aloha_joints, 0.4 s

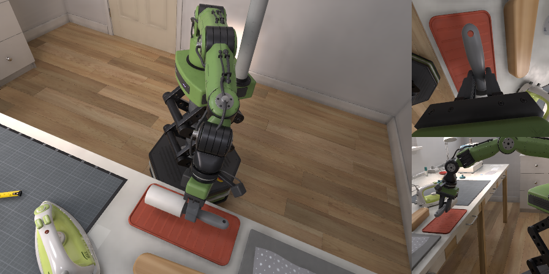R joints -68 71 3 45 15 46 100, 283 570 834, 22 22 -95, 66 69 31, 25. Torso joints 180. Camera 429 818 1432, -34 -59 -74, -91 39 12
[-1.191, 1.234, 0.061, 0.790, 0.260, 0.804, 1.750, 0.26, 0.180]

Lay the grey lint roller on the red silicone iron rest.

[-1.192, 1.259, 0.059, 0.770, 0.257, 0.801, 1.748, 0.00, 0.180]
